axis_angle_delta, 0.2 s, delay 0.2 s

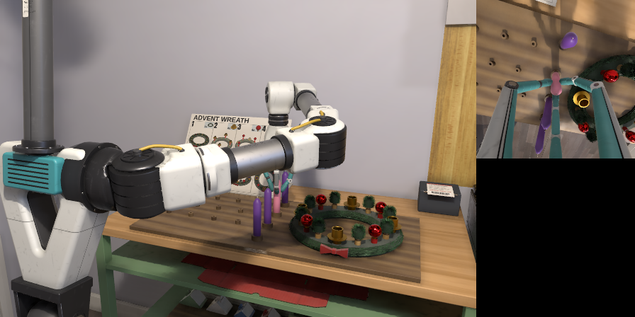R 631 -285 950, 0 0 -100, -26 -97 0, 16, tips 0 -14 198, 13 8 199, -12 7 198. Base. Camera -540 -656 1371, 89 38 -25, 39 -92 -1

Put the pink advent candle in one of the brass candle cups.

position: -1.0 -1.5 5.7; gripper: 0.2; thumb: 0.0 1.4 -0.5; index: -1.9 -1.1 -0.8; middle: 1.9 -1.0 -0.8
